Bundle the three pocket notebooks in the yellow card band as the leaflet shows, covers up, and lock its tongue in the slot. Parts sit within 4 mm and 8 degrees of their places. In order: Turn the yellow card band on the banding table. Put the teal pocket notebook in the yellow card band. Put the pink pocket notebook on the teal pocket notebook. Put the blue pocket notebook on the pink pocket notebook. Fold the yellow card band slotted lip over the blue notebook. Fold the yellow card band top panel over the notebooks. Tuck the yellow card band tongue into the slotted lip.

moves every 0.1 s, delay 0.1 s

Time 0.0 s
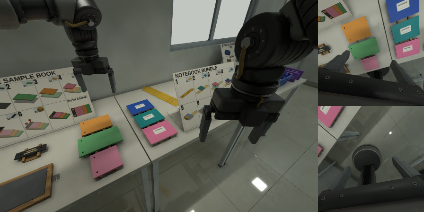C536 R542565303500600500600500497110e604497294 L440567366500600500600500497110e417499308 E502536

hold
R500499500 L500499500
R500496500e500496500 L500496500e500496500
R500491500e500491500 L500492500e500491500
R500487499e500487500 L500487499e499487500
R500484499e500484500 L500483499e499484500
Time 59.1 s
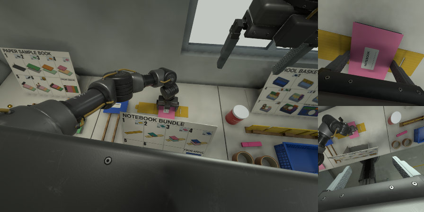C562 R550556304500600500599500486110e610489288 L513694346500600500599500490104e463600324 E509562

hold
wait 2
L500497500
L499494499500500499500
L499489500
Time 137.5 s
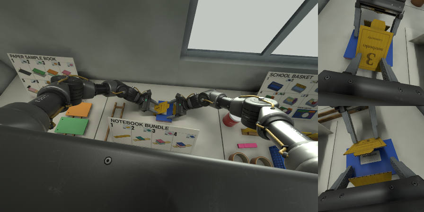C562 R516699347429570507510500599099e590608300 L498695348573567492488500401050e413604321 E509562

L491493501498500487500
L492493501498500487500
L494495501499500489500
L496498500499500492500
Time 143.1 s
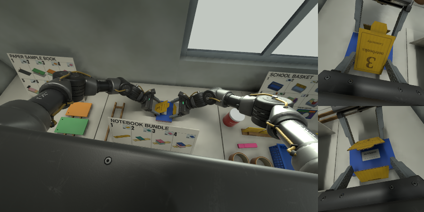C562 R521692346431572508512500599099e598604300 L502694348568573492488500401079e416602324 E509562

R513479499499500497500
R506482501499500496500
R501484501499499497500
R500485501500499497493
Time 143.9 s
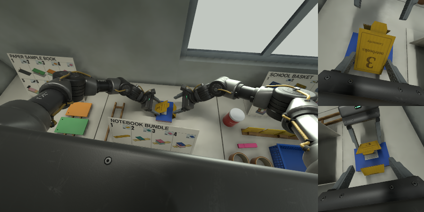C562 R523678346436577508512500599086e607595302 L501694348568573492488500401079e416602324 E509562

R488489501500500500493
R488490502
R489493502500500500493
R491497501
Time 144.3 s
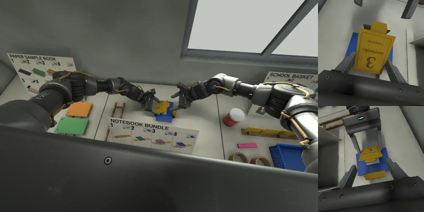C562 R518674347436577508512500599072e605593304 L502694348568572492488500401079e416602324 E509562

R492499500500500500493
R493500501e494497505
R494502501500500500493e494498504
R495504501
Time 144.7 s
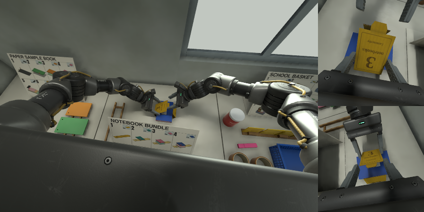C562 R515674347437577508512500599058e602593305 L502694348568572492488500401079e416602324 E509562

R495506500500500500493
R496506499
R498504499500500500493
hold
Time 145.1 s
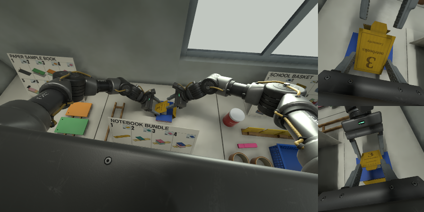C562 R513676347436577508512500599044e600594306 L502694348568572492488500401079e416602324 E509562

R500500500500500500493
hold
R500500500500500500493
hold
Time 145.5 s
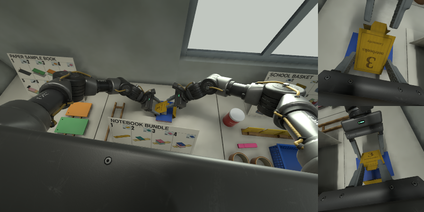C562 R513676347436577508512500599030e600594306 L502694348568573492488500401079e416602324 E509562

R500500500500500500493
hold
R500500500500500500493
hold
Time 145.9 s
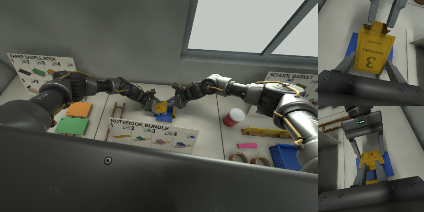C562 R513676347436577508512500599016e600594306 L502694348568572492488500401079e416602324 E509562

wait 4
R499502498
R499504497499500501500
R501505498
R503504500
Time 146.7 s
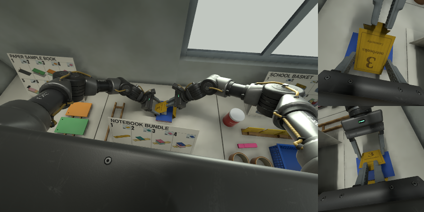C562 R513677347436577507512500599015e599595305 L502694348568572492488500401079e416602324 E509562

R503504500 L500500500
R503505499
R502505500
R502505500
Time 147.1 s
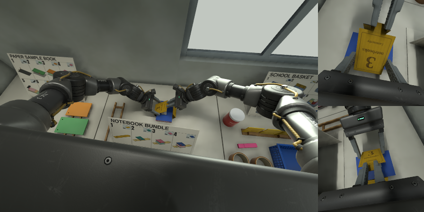C562 R514679347436576507512501599015e600596305 L502694348568573492488500401079e416602324 E509562

R500505500
R500505500
R502504500
R505505499
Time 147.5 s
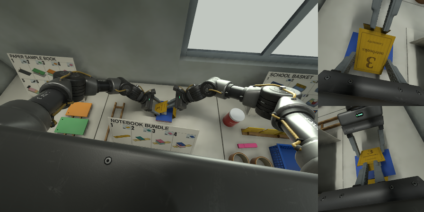C562 R514681347436576507512501599015e599597305 L501694348568573492488500401079e416602324 E509562

R507506499
R506506499
R506505499
R505505499
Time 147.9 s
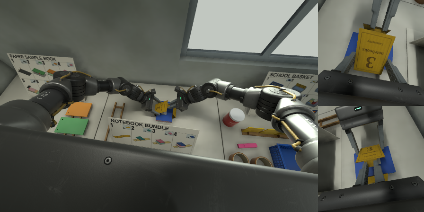C562 R516683347436576507512501599015e600598304 L502694348568573491488500401079e416602324 E509562

R503504500
R499504500
R497504500
R496504500
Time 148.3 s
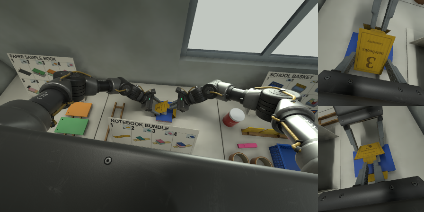C562 R518685346436576507512501599015e600599303 L501694348568573491488500401079e416602324 E509562

R497503500
hold
hold
hold
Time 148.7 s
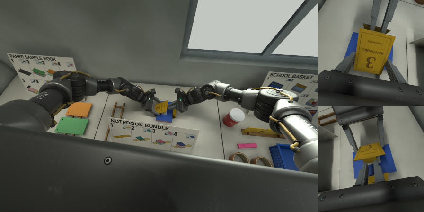C562 R517686346436576507512501599015e598599303 L502694348568573491488500401079e416602324 E509562

R499500500
R498500501501500499500
R497500501
R497500501
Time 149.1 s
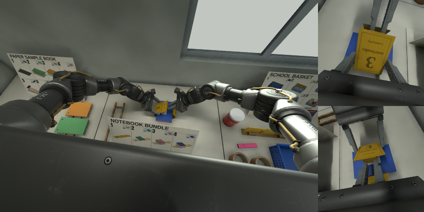C562 R516686347436577508512500599015e598599303 L501694348568572491488500401079e416602324 E509562

R497500501
hold
R499500500
hold
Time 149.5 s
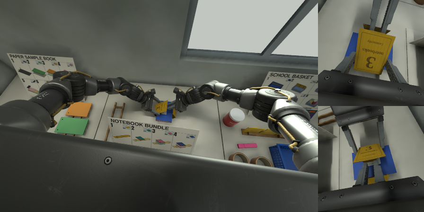C562 R515686347437577508512500599015e597599304 L502694348568572491488500401079e416602324 E509562

hold
R498500500
R497499500
hold
R498499500
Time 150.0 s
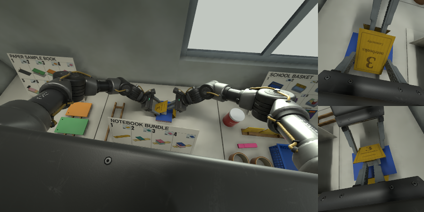C562 R515686347437577508512500599015e597599304 L501694348568572492488500401079e416602324 E509562

R498499500
R497499500
hold
hold
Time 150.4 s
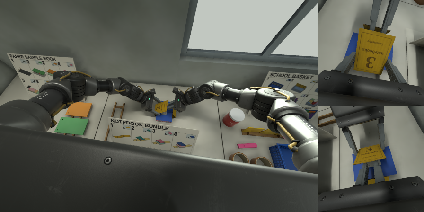C562 R514686347437577508512500599015e596599304 L501694348569572491488500401079e416602324 E509562

hold
R503500499
R506501499
R508500499
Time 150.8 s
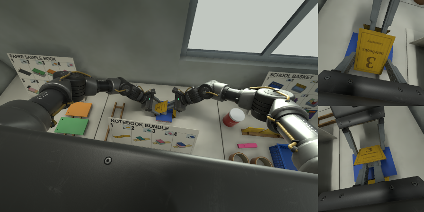C562 R514686347437577508512500599015e597599304 L502694348569572492488500401079e416602324 E509562

R507498499
R508496499
R508495499
R509495499
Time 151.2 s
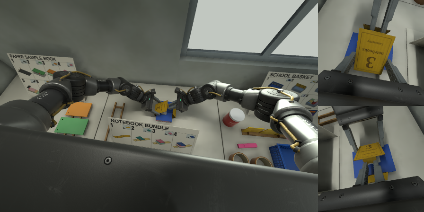C562 R517685347436577508512500599015e599599303 L502694348568572492488500401079e416602324 E509562

R510495499500499500535
R512496499500499499500
R513498499500500498500
R514499498499500498500
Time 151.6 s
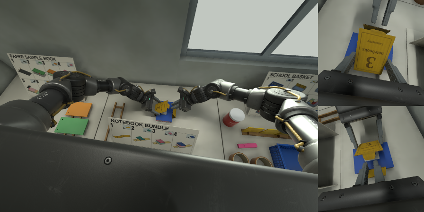C562 R521683346437577507511499599019e603597302 L502694348568572492488500401079e416602324 E509562

R514499498499500498500
R509500499
hold
hold
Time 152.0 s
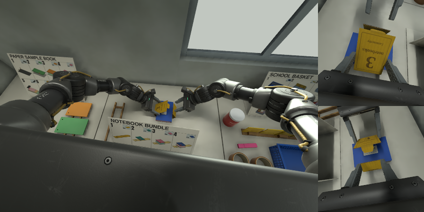C562 R527683346439579507511500599050e606596302 L502694348568572492488500401079e416602324 E509562

hold
R506506499500500499500
R512512498500500498500
R515516497500501498500
R514516498500501498500
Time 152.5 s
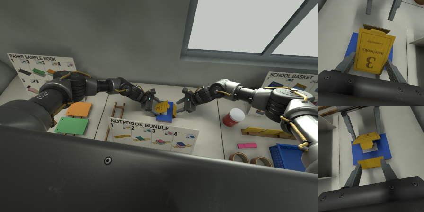C562 R529686345440580507511500599050e606596301 L502694348568572492488500401079e416602324 E509562

R510519498500500498500
R505521499e491506501
R502522499500500499500
R502521501500500498500
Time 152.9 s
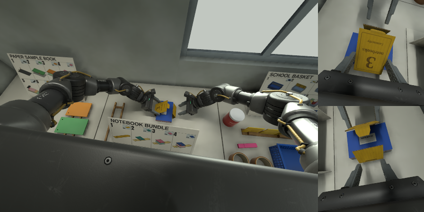C562 R533694345442581507512500599050e605599300 L501694348568573492488500401079e416602324 E509562

R499519500
R497516500
R494511499
R493505500
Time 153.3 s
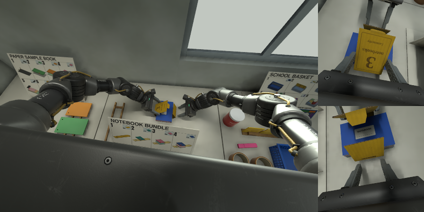C562 R533702345443582507511500599050e599603300 L502694348568572492488500401079e416602324 E509562

R493501501
R496499501
R497498500
R497497500 L500500499500500501500
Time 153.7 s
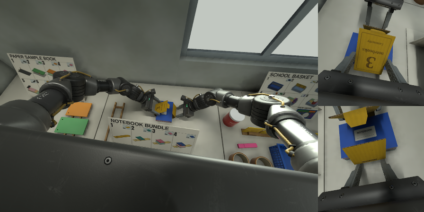C562 R531703345443582507512500599050e597604300 L502694348568572492488500401079e416602324 E509562

R497498500 L502501499500500504500
R497498500 L503501499500499507500
R497499500 L504501499500500508500
R497499501 L504501499501500509500
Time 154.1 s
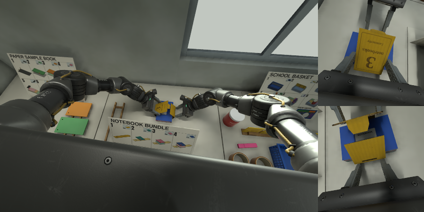C562 R529702345443582507512500599050e597604301 L502694348565576492489500401079e417601325 E509562

L505502498501500509500
R498499500 L504502499501500509500
R498500500 L504503499500500509500
R498500500 L504503499500500509500
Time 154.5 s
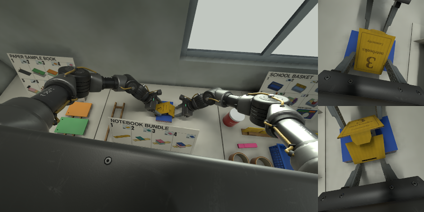C562 R529702345443582507512500599050e596604301 L504695348554584494489500401079e422599327 E509562

L504503499501500508500
L503503499501501508500
L503503499500501509500
L502503499500500509500
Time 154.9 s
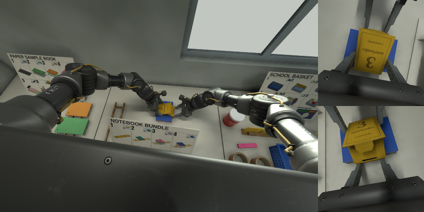C562 R528702345443582507512500599050e596604301 L505696348543590496489501401079e429597329 E509562

L502503499500500507500
L502502500500500505500
L501502500500500505500
L501502500500500505500
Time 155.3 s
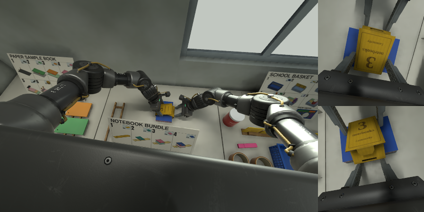C562 R528702345443582507512500599050e595604301 L506697348534594496489500401079e435596331 E509562

L501502500501500505500
L501502500500500504500
L501502500500500502500
L500501500500500501500
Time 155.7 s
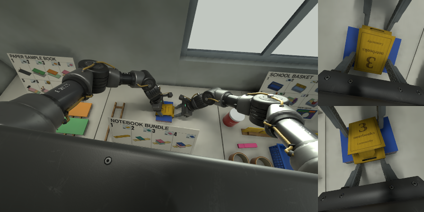C562 R528702345443582507512500599050e595604301 L506697348527596497489500401079e440595331 E509562

hold
hold
hold
L501501500500500501500
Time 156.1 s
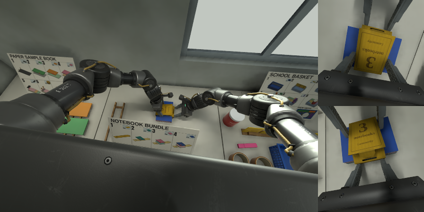C562 R528702345443582507512500599050e596604301 L506698348526597497489500401079e441595331 E509562

R499500500 L502501500500500502500
L502501500500500503500
L502502500500500503500
L501502500500500503500
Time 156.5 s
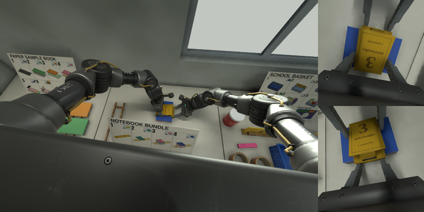C562 R528702345443582507512500599050e595604301 L506698348523597498489500401079e443595331 E509562

R499500500 L501502500500500503500e511497501
hold
hold
hold
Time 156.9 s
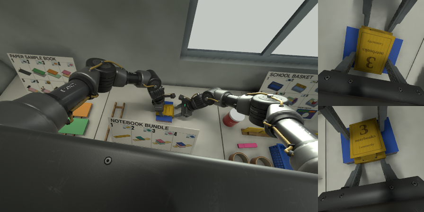C562 R528702345443582507512500599050e595604301 L507698348519598498489500401079e446594331 E509562

L499501500
L499501500499500500500
L499501500
R500500500 L499501500
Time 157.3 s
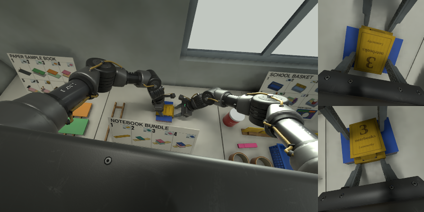C562 R528702345443582507512500599050e595604301 L507698348519598498489500401079e446594331 E509562

hold
hold
hold
L499501500500500501500
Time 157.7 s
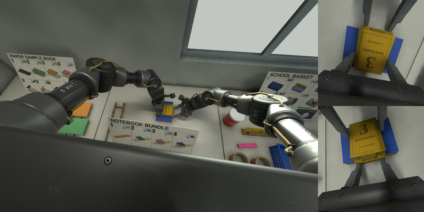C562 R528702345443582507512500599050e595604301 L506698348519598498489500401079e446594331 E509562

L499501500500500502500
L500501500500500502500
L500501500500500502500
L500501499500500502500
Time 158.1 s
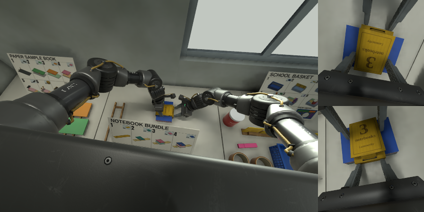C562 R528702345443582507512500599050e595604301 L506698348517599498489500401079e447594331 E509562

L500501500500500502500
hold
L500500500499500501500
hold
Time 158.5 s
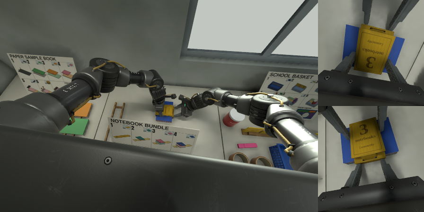C562 R528702345443582507512500599050e595604301 L506699348515599499489500401079e449594331 E509562

hold
hold
L500501499500500501500
L501502499500500503500
R499500500 L501502499500500503500
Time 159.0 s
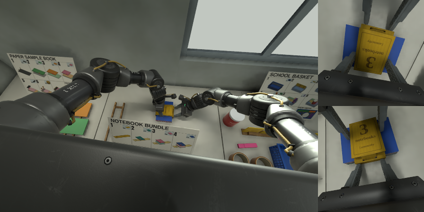C562 R528702345443582507512500599050e595604301 L506699348514599498489500401079e450594331 E509562

L502501499500500503500
L501501499500500503500
R499500500 L501501500500500503500
hold
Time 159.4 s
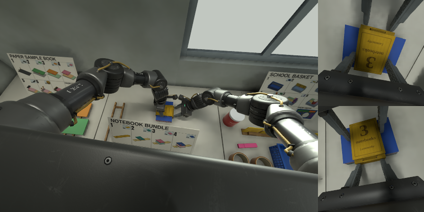C562 R527702345443582507512500599050e595604301 L506699348509600499489500401079e454594330 E509562

L501500500499500501500
hold
hold
hold
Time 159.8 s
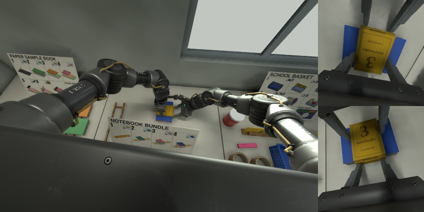C562 R527702345443582507512500599050e595604301 L507699348507600499489500401079e456594330 E509562

L500500500500500501500
L500501500500500502500
L501501500500500503500
L501501500500500504500
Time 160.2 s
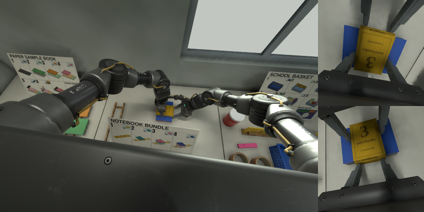C562 R527702345443582507512500599050e595604301 L507700348505600499489500401079e458594329 E509562

L501501500501500504500
L501501500501500503500
hold
hold
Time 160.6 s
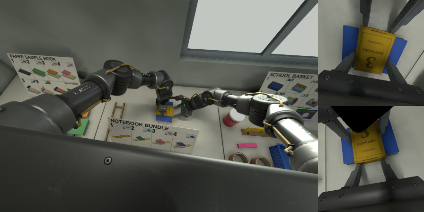C562 R527702345443582507512500599050e595604301 L507700348501600500488500401079e461594328 E509562

R502498501500500501500
R505496501500500503500
R504490501500500507500
R500485500501500510500
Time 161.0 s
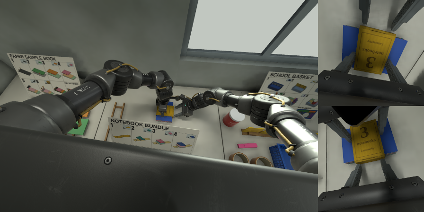C562 R529701345441580507511500599050e596604301 L507700348501600500489500401079e462594328 E509562

R494486501501500511500
R489491500501500510500
R488495501
R490498501
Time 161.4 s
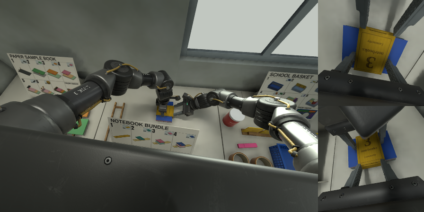C562 R525696346430571508511500599050e600605299 L507700348501600500489500401079e462594328 E509562

R490500502
R491501501
R494502501
R498504500
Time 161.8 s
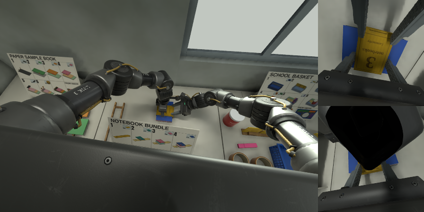C562 R521696346430571508512500599050e597606299 L507700348501600500489500401079e462594328 E509562

R500504500
hold
R500501500
R500502500
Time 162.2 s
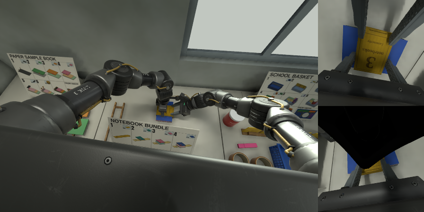C562 R521697346430571508512500599050e596606299 L507700348501600500489500401079e462594328 E509562

hold
R500501499
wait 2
L500500499499500501517
hold
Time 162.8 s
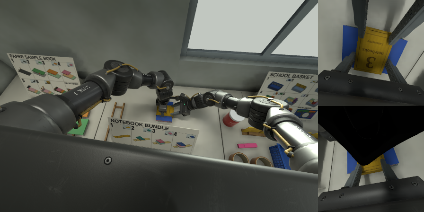C562 R521697346430571508512500599050e596606299 L507700348501600500489500401079e462594328 E509562

hold
hold
hold
hold
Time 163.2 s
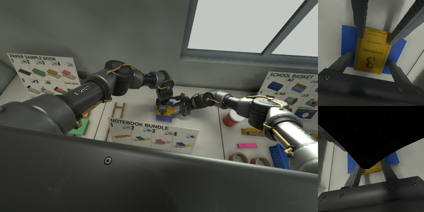C562 R521697346430571508512500599050e596606299 L507700348500600500489500401096e463594328 E509562

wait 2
R500500499 L499498500
R500499499 L499497500
R500498499 L499495500
R499496500 L500493500
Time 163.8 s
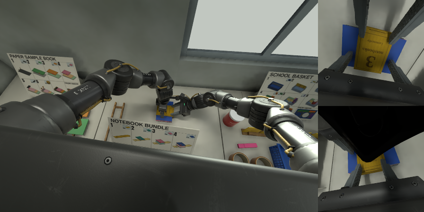C562 R521697346430571508511500599050e596606299 L507699347500600500489500401096e462594328 E509562

R500495501 L500490500
R500495501 L500489499
L499492500
hold
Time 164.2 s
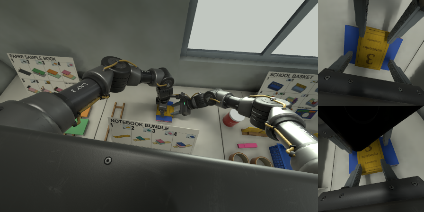C562 R521695346430571508512500599050e597606299 L507695347500600500489500401096e460591330 E509562

hold
hold
R504494499 L495490500500500498500
R509488498500500499500 L489479501500500495500
R511485499500500498500 L485474502500500494500
